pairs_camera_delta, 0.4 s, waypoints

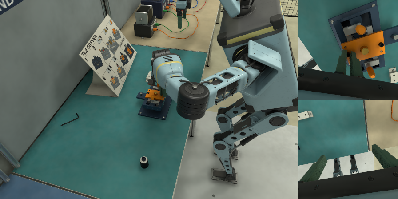R 180 -431 1301, 7 71 70, 30 -69 66, 110. L 68 -29 1144, 7 71 70, -65 -50 57, 9. Base. Camera 880, -7 -71 -70

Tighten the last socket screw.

R: position x=+0 y=+0 z=+0 | L: position x=+0 y=-1 z=+0 rotation rx=+3.8 ry=+36.5 rz=+36.3 grip=-9 | base forward=+0 left=+0 turn_left=+0.0
